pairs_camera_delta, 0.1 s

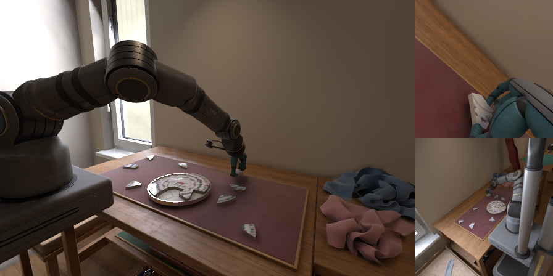R 114 136 712, -1 98 22, 62 -16 77, 20, tips 14 17 90, 14 61 92, 5 37 55. Base. Camera 1096, 1 -98 -22

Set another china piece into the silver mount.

position x=+0 y=-4 z=-1 grip=-15 thumb thumb_x=+0 thumb_y=+3 thumb_z=-1 index index_x=+0 index_y=-5 index_z=-1 middle middle_x=+0 middle_y=+1 middle_z=-1
